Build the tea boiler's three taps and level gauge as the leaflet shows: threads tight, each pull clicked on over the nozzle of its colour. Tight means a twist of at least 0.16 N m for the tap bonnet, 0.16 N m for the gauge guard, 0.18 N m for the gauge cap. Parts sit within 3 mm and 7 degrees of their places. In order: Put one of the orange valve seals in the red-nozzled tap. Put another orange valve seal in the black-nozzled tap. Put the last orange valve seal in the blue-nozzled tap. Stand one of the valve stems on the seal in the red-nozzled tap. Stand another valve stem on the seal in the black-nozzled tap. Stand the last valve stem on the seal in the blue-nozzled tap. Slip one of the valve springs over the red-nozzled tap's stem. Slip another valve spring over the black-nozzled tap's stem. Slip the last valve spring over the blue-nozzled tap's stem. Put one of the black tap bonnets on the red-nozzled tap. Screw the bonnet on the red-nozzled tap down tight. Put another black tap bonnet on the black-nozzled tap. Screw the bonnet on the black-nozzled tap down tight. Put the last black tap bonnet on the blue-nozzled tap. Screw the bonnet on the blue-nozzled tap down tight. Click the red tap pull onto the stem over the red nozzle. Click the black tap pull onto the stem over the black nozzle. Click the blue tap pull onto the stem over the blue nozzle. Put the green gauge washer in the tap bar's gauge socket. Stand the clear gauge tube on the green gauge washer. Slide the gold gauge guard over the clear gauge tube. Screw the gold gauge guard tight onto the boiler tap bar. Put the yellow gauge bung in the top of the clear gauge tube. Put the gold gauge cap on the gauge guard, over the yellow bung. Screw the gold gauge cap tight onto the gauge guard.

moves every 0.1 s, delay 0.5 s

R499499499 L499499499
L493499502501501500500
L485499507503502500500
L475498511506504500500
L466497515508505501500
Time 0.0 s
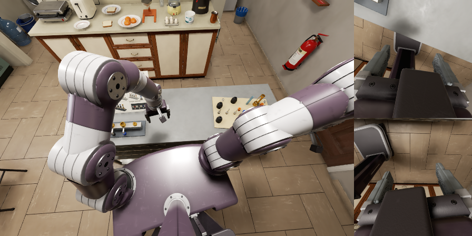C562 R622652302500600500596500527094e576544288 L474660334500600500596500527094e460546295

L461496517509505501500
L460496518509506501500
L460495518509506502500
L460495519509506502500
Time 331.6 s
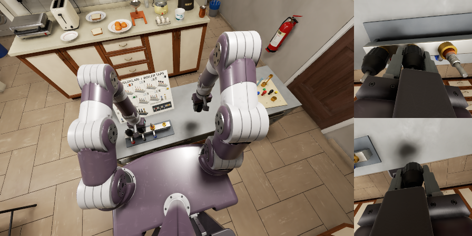C562 R532669355500600500596500527041e534551320 L440700333500600501600500495042e441574321

L500500498499542501500
L499500498500542501500
L499499498500542501500
L500500498500542501500
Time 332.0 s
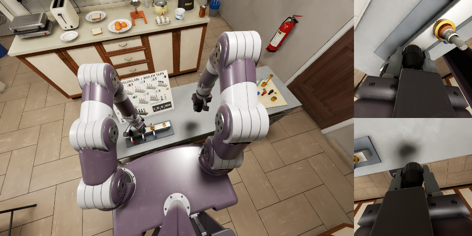C562 R532669355500600500596500527041e534551320 L441700333500600502576501435042e441573321

L500500498500542501500
L500500498500542501500
L500500498500542501500
L500500498500542501500
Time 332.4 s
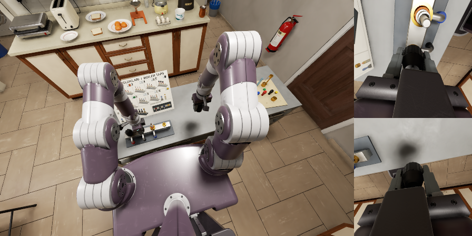C562 R532669355500600500596500527041e534551320 L440700333501600502521502402042e441573322

L500500498500537500500
L500500498500521500500
hold
hold
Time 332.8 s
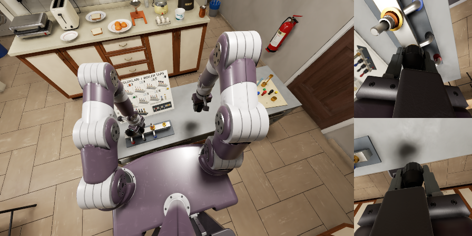C562 R532669355500600500596500527041e534551320 L441700333500600501458502409042e441574322

L500500498500500500509
hold
hold
hold
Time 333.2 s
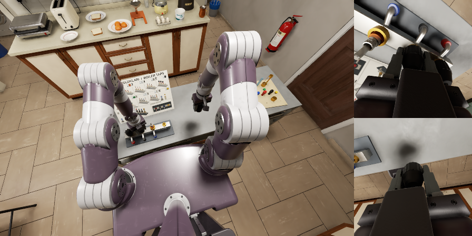C562 R532669355500600500596500527041e534551320 L441700333501600501419501441042e441574322

hold
L500499499501499500500
hold
hold
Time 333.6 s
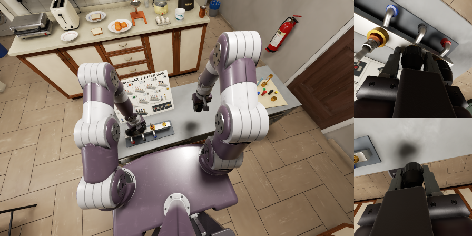C562 R532669355500600500596500527041e534551320 L441700333501600501418501442051e441574322

hold
hold
L499499498500500500500
L499499498499500501500
L500499498499490501500
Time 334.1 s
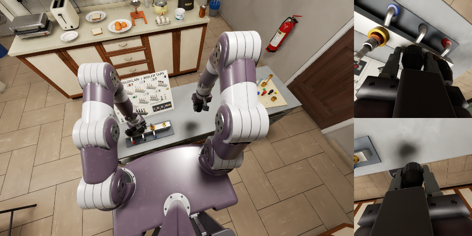C562 R532669355500600500596500527041e534551320 L441700333501600502419501442051e441574322

L501499499499470500500
L500499499499456499500
L500500499500451499500
L500500498499450499500
L500500498499450499500
L500499499500451499500
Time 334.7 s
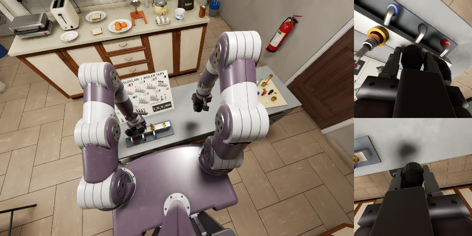C562 R532669355500600500596500527041e534551320 L440700333500600501423500437051e441573322

L500499499500451499500
L499500498499450499500
L499500498499451499500
L500500499500451499500
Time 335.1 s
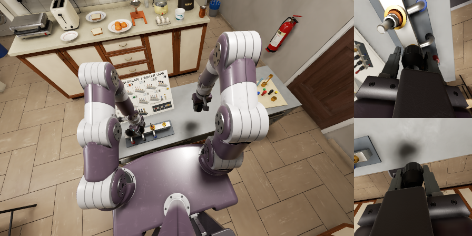C562 R532669355500600500596500527041e534551320 L441700333500600501483501401051e441573322

L500499499500451499500
L500499498500451499500
L500499499500451500500
L500499500500451500500
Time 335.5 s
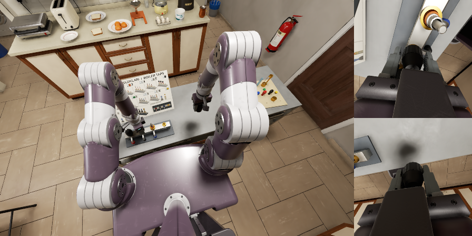C562 R532669355500600500596500527041e534551320 L440700333500600501557501418051e441573322

L500499499500451500500
L500499499500451500500
L500499499500450500500
L500500499500451500500
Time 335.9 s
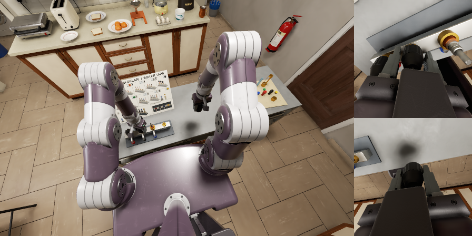C562 R532669355500600500596500527041e534551320 L440700333500600500598500479051e441573322

L500500499500451499500
L500499500500451499500
L500499499500451500500
L500499498499460500500
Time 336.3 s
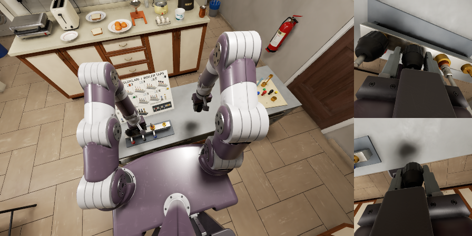C562 R532669355500600500596500527041e534551320 L441700333500600501585500553051e441573322

L500499499499480500500
hold
hold
L499499499500501500497
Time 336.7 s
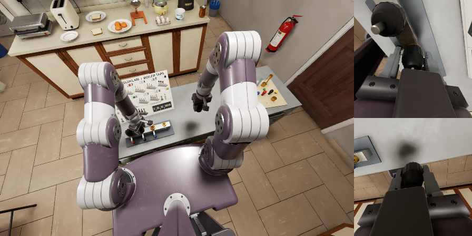C562 R532669355500600500596500527041e534551320 L441700333500600501525499597051e441574322

hold
L500500498499500500497
hold
L500499499500500500497
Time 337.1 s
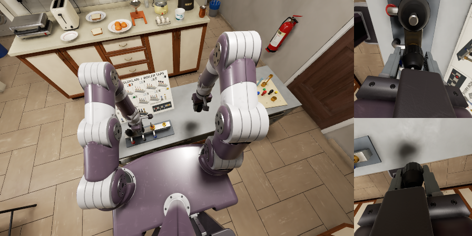C562 R532669355500600500596500527041e534551320 L441700333500600501488499599051e441573322

L500499499
L500499498500500500497
hold
L500499498500501500497
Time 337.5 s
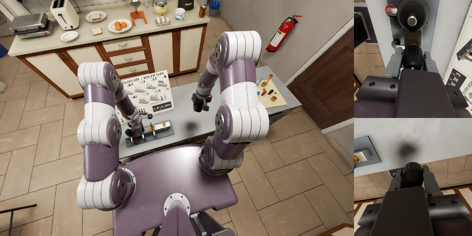C562 R532669355500600500596500527041e534551320 L441700333500600501488499599045e441573322

hold
L500499498500500500497
hold
hold
hold
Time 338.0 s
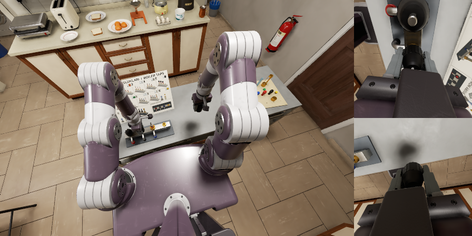C562 R532669355500600500596500527041e534551320 L441700333501600501488499599042e441573322

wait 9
L500499498500503501500
L500499498500509501500
L500499498499513500500
L500499498499515500500
L500499498500516500500
L500499498500515500500
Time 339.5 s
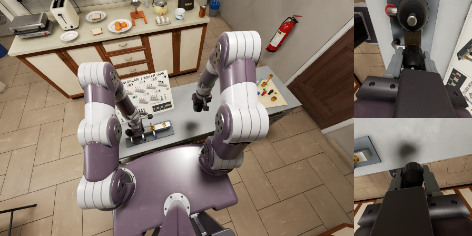C562 R532669355500600500596500527041e534551320 L441700333501600501489499599041e441573322

L500499498500515500500
L500499499500515500500
L500499499500515500500
L500499499500515500500
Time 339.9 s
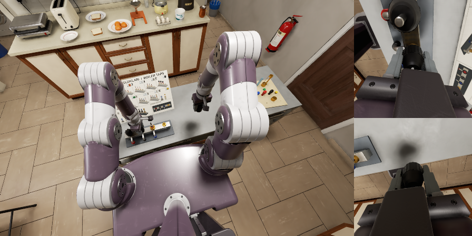C562 R532669355500600500596500527041e534551320 L441700333500600501506499600041e441573322

L500499499500515500500
L500499499500515501500
L500499499500515501500
L500499499500515500500
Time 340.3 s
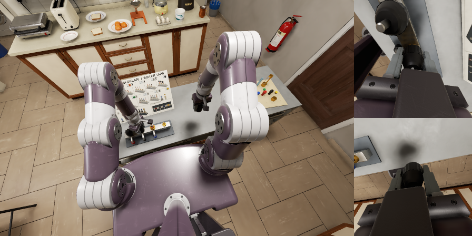C562 R532669355500600500596500527041e534551320 L441700333500600501529499596041e441573322

L500499499500515500500
L500499498500515500500
L500499498500515500500
L500499498500515500500
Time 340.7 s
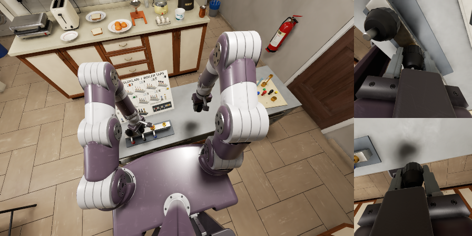C562 R532669355500600500596500527041e534551320 L441700333500600501550499586041e441573322

L500499498500512500500
L500499498500506500500
hold
hold
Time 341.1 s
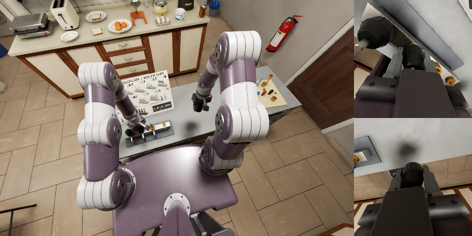C562 R532669355500600500596500527041e534551320 L441700333500600500569499572041e441574323

L500499498500507501500
L500499498500522501500
L500500498500534500500
L500500498500538500500
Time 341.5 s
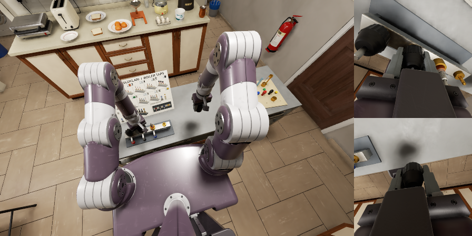C562 R532669355500600500596500527041e534551320 L441700333501600500580499559041e441574323

L499500497500538500500
L499500497501538500500
L499500497501538500500
L500500497500538500500
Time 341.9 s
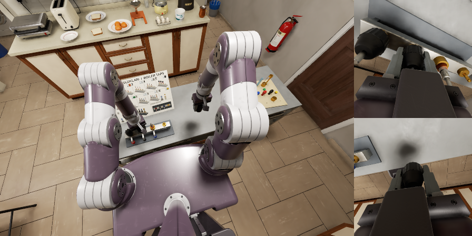C562 R532669355500600500596500527041e534551320 L441700333500600500589500546041e441574323

L500499497499538500500
L500498498499538500500
L500498500499538500500
L500497500499538500500
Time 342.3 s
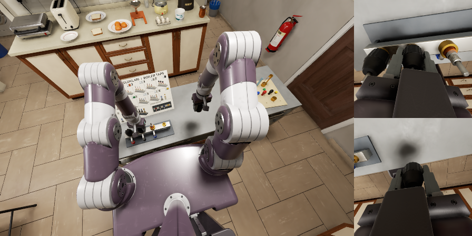C562 R532669355500600500596500527041e534551320 L440700333500600500600500491041e441574323

L499497500500538500500
L499498500500538500500
L499498500499538500500
L499498500499538500500
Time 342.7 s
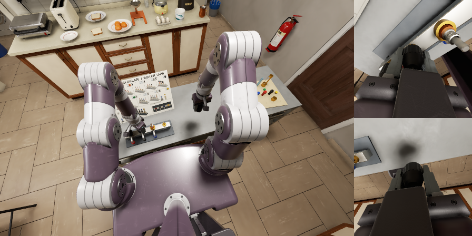C562 R532669355500600500596500527041e534551319 L441700332500600501578500438041e441573322

L499498500500538500500
L499498500500538500500
L499498500499537500500
Re500500501 L500498500499537500500e501503485
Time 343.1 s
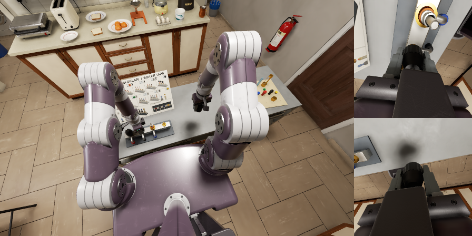C562 R532669355500600500596500527041e534551320 L440700333500600501531501405041e441574322

L500499500500538500500
L500499500500538500500
L500497498499537500500
L501496498499537500500
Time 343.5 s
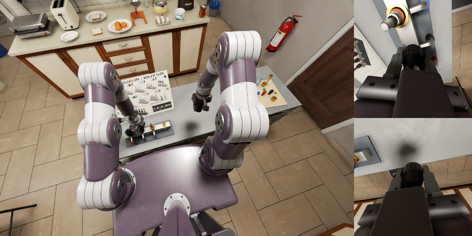C562 R532669355500600500596500527041e534551320 L440700333500600501472501404041e441574322

Re500501500 L501496498499530500500e501500487
L500496498500515500500e501502479
Le501502479
L500497498e500502482
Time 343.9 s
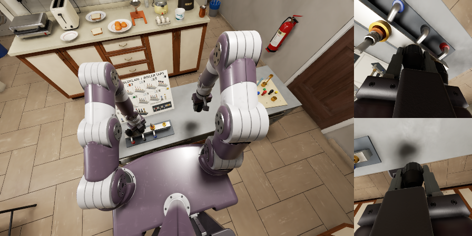C562 R532669355500600500596500527041e534551320 L440700333500600501424500435041e441574322

Le500502482
Le501502482
L500497498499500500497e501502482
Le500502482
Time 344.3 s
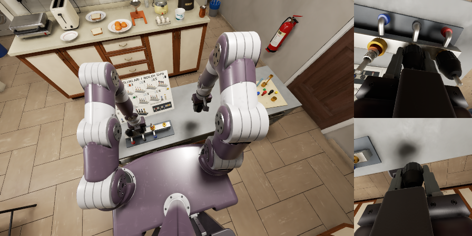C562 R532669354500600500596500527041e534551319 L441700332500600501404500472042e442573322

Le500502482
Le500502482
Le500502482
Le500502482
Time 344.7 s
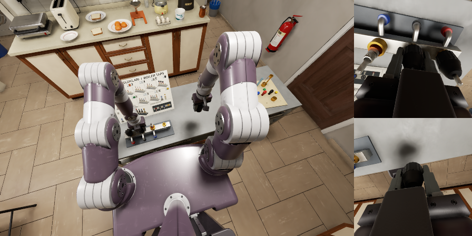C562 R532669355500600500596500527041e534551320 L441700333500600501404500471041e441573322

Le500502482
Le500502482
Le500502482
Le500502482
Le500502482
L500499498500500500522
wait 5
L500500498
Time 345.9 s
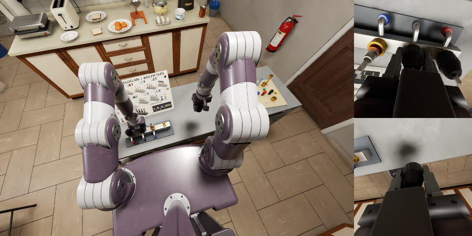C562 R532669355500600500596500527041e534551320 L440700333500600501404500471059e441574322

hold
hold
hold
hold
hold
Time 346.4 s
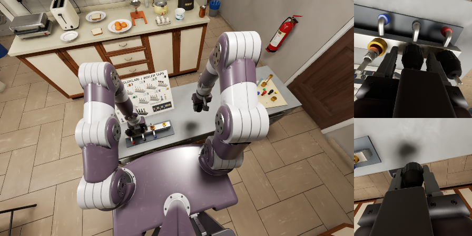C562 R532669355500600500596500527041e534551320 L440700333500600501404500471063e441573322

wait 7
L499500498
hold
hold
L500499498
hold
L500499498500499500500
L500500498500488500500
L500500499500476500500
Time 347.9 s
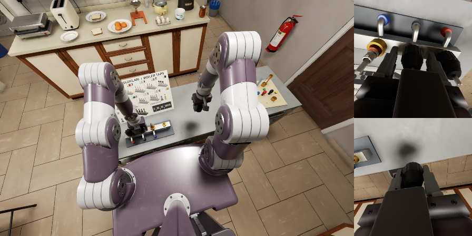C562 R532669355500600500596500527041e534551320 L440700333500600501404500471063e441574322

L500499499500471500500
L500499499500470500500
L500500499500470500500
L500500498500470500500
L500499498500470500500
L500499499500470500500
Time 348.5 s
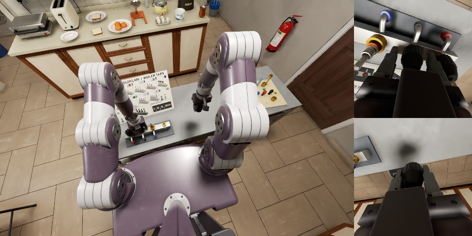C562 R532669355500600500596500527041e534551320 L440700333500600501411500454063e441574322

L500500498500470500500
L500500498500470500500
L499500498500470500500
L499499498500470500500
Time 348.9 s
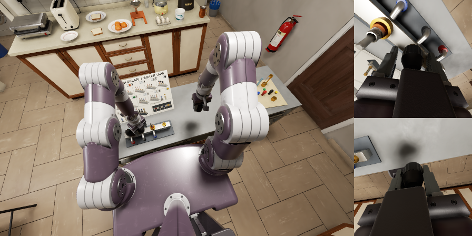C562 R532669355500600500596500527041e534551320 L440700333499600500441500419063e441574322

L500499499500470500500
L500500499500470500500
L500500498500470500500
L500500498500471500500
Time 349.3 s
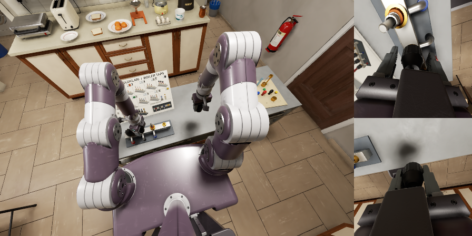C562 R532669355500600500596500527041e534551320 L440700333499600500484500401063e442574323

L500499498501471500500
L500499498501470500500
L500500498500470500500
L500500498500470500500
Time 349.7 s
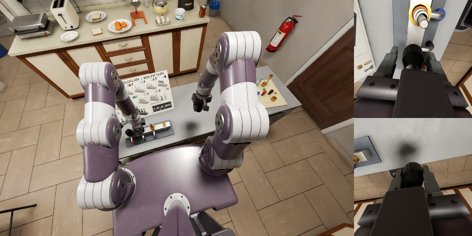C562 R532669355500600500596500527041e534551320 L440700333499600500530500405063e441574323

L501500498500470500500
L500499498500470500500
L500499499500471500500
L500499499500470500500
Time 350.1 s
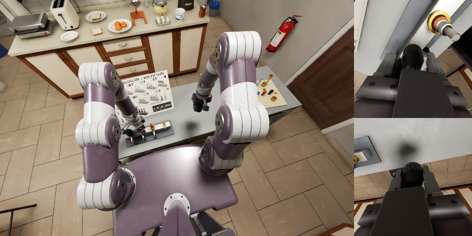C562 R532669355500600500596500527041e534551320 L440700333500600500569500428063e441574322

L500499499500470500500
L500499499500470500500
L500499499500472500500
L499499499500482500500
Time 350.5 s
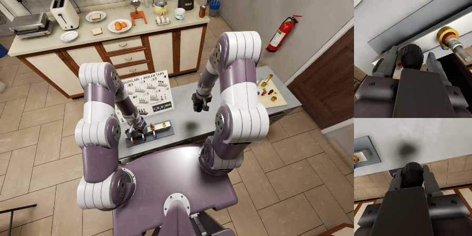C562 R532669355500600500596500527041e534551320 L440700333500600499594500467063e441574322

hold
L499500500
hold
hold
